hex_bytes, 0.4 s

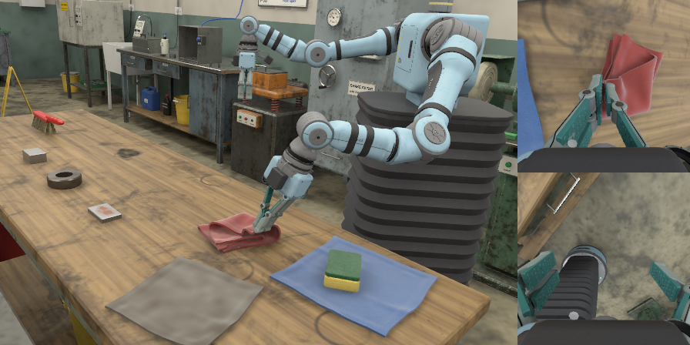R -29 276 1536, 0 100 0, 4 0 100, 120. L 30 424 862, -39 92 7, -67 -33 66, 3. Camera 484, 2 34 94, 100 -5 0

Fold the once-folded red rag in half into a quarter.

8008008008008008000006B87747B69CE79D543F96
